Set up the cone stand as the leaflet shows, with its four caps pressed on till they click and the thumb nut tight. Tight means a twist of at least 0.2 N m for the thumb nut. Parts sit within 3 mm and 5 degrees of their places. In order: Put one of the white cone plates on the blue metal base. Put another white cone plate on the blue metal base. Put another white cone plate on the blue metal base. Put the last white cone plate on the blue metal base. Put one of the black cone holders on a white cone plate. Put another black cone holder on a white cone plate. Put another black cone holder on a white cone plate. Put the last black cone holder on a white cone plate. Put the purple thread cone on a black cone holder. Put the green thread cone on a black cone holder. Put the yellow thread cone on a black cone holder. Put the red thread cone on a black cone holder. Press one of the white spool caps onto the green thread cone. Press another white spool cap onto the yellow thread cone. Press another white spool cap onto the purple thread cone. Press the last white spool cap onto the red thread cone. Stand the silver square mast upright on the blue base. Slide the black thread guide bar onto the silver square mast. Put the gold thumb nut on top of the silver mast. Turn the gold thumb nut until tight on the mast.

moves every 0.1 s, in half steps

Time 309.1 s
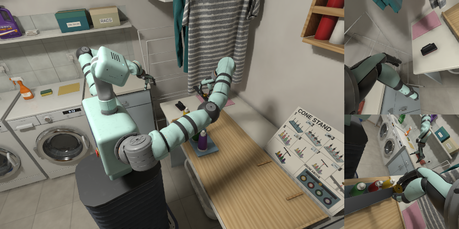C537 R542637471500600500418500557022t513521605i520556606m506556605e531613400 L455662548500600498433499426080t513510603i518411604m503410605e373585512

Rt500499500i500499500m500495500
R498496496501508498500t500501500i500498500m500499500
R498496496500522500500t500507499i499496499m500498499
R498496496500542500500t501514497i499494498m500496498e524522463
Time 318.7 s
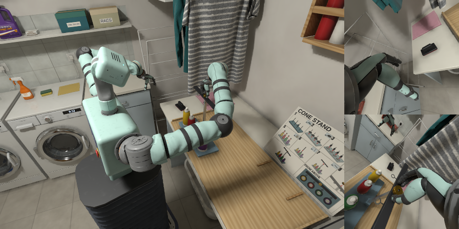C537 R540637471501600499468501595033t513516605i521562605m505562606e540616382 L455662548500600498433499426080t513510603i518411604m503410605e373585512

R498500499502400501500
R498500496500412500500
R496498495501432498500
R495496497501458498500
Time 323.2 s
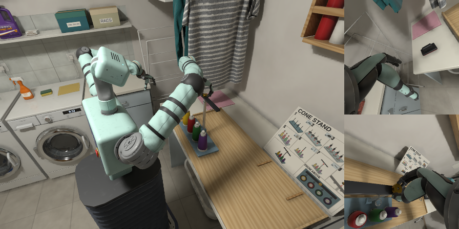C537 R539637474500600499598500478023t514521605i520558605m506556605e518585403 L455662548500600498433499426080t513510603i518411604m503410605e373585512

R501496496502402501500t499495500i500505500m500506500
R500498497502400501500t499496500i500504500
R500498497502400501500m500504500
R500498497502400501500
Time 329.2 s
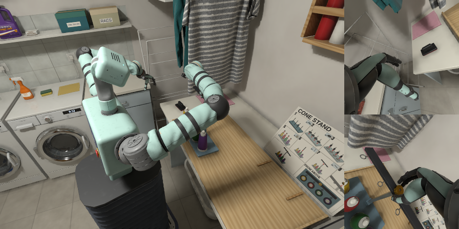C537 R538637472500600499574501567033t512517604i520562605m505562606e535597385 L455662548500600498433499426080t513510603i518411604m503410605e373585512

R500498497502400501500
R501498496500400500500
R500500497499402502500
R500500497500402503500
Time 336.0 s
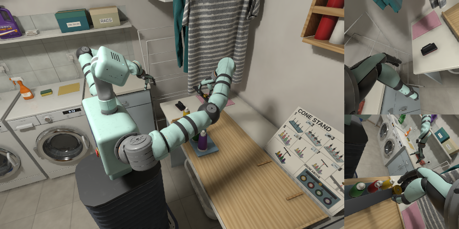C537 R542637471500600501418500557032t512517605i520562605m506562605e532615399 L455662548500600498433498426080t513510603i518411604m503410605e373584512

hold
R499496494
Rt501504500i500496500m500497500
Rt501506500i500494500m500495500
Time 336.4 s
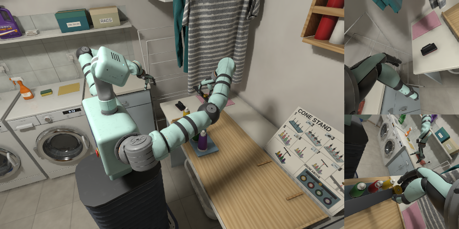C537 R542638471500600501418500557029t512519605i520561606m506561605e531615400 L455662548500600498433499426080t513510603i518411604m503410605e373584512

Ri500494500m500495500
Rt500505500i500494500m500495500
Rt500502500i500494500m500495500
Rt500499500i500499500m500497500
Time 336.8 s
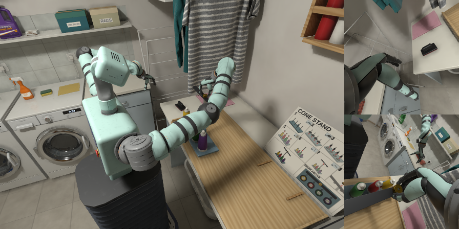C537 R541637471500600501418500557021t513521605i521555606m506555606e531615400 L455662548500600498433499426080t513510603i518411604m503410605e373584512

Rt500506498i499497499m500499499
Rt501513496i499496498m500498498
R498498496500502500500t501516496i499493498m500496498
R498498496500516500500m499494498
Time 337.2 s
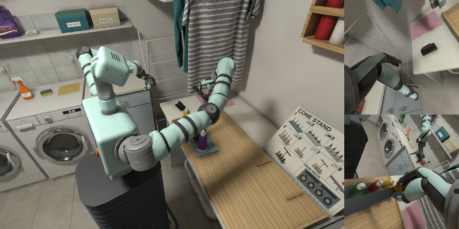C537 R541638471500600500419500559019t512524604i520556606m506556605e531615400 L455662548500600498433498426080t513510603i518411604m503410605e373584512

R498496496500534500500
R501496496500556500500t502512497
R501498496500574500500m500494498
R498496496502582501500
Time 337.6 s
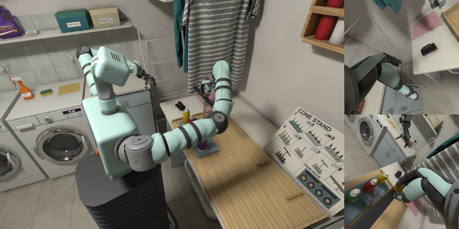C537 R541638471501600499455501589019t512524604i521555606m505556605e538618389 L455662547500600498433498426080t513510603i518411604m503410605e373584512

R498496496502584501500
R498496496502582501500
R497496498500582500500
R498496499500582500500
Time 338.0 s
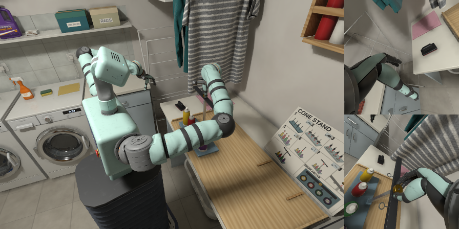C537 R540638471500600499509501600019t512524604i521555605m505555605e541613379 L455662547500600498433499426080t513510603i518411604m503410605e373584512

R500496497503578500500t504513496i498493498
R498496496503566500500
R498496496500548500500
R500496497500524500500
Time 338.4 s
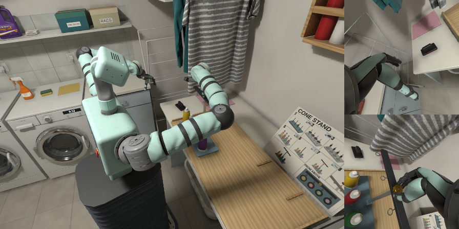C537 R539638472500600500557500582019t512524604i520555606m505555605e539604380 L455662548500600498433499426080t513510603i518411604m503410605e373585512

R500496497500508500500
hold
hold
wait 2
R497496498
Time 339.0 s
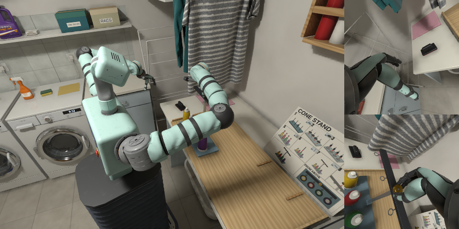C537 R539638472500600500558500581019t512524604i520555606m505555605e539604380 L455662548500600498433498426080t513510603i518411604m503410605e373585512

hold
hold
R498496496500498500500t503512497
R498496496500496500500t501506499i499497499m500497499
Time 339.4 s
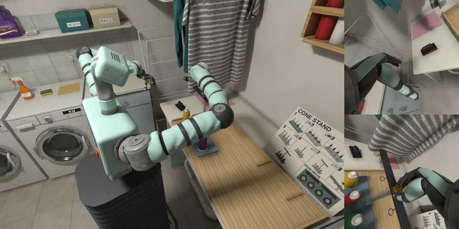C537 R539638472500600499558500582019t513524604i520555606m505555605e539604380 L455662548500600498433498426080t513510603i518411604m503410605e373585512

R498496496500490500500t500499500i500501500m500501500
R501496496500472500500
R501496496502452501500t500499500i500502500m500502500
R501498496500434500500t500499500i500502500m500502500
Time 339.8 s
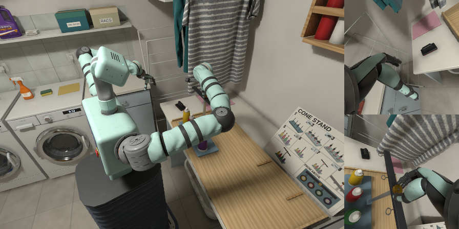C537 R539637471500600500539500592023t513521605i520557606m505557605e540608378 L455662548500600498433499426080t513510603i518411604m503410605e373585512

R501498496500424500500t500497500i500503500m500503500
R500498497500420500500t500495500i500505500m500504500
R498498499500418500500
R498498499500416500500i500502500
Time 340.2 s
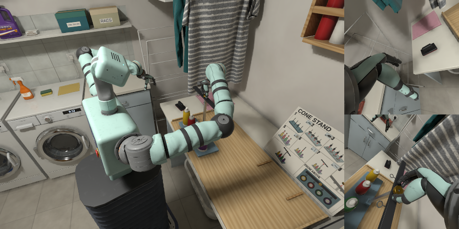C537 R540637471501600499479501598031t512518605i520562606m505561605e540616382 L455662547500600498433499426080t513510603i518411604m503410605e373585512

R498498496500420500500m500501500
R498498496503434500500
R500498497501450498500
R498498496498474499500
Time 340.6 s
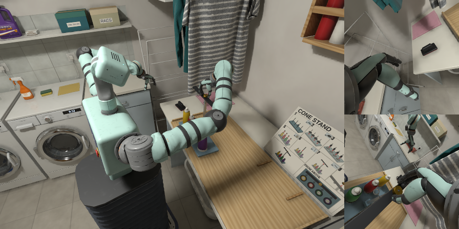C537 R541638471500600501434500575033t512517605i520562606m505562605e536617392 L455662548500600498433498426080t513510603i518411604m503410605e373584512

R498496496500492500500
hold
hold
hold
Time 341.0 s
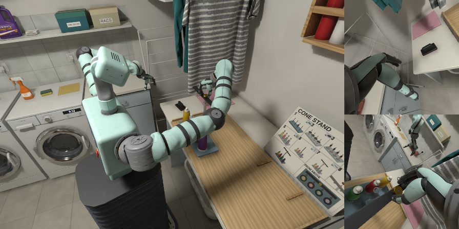C537 R541638471500600501431500572033t512517605i520562606m505562605e535617393 L455662547500600498433499426080t513510603i518411604m503410605e373584512

hold
hold
R501496496
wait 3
Rt500506500i500494500m500495500
